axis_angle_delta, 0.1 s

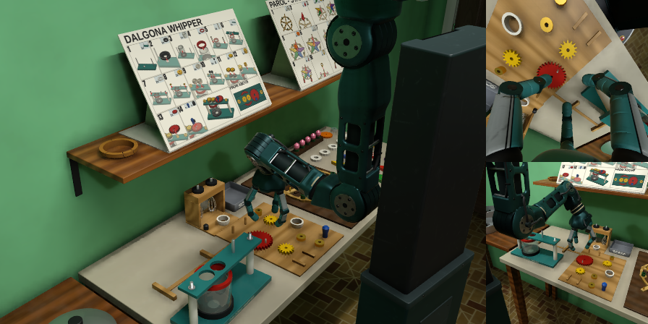R 342 -24 927, 0 0 -100, -42 91 0, 58, tips 0 -37 153, 32 18 153, -33 19 153. Base. Camera -525 797 1698, 68 -57 -45, -64 -77 0

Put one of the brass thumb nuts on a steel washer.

position: -0.4 -3.5 -2.2; rotation: -0.07 -0.01 -1.00 5.4; gripper: 4.7; thumb: 0.0 0.6 0.0; index: -0.5 -0.3 0.0; middle: 0.5 -0.3 0.0
base: 0.0 0.0 0.0
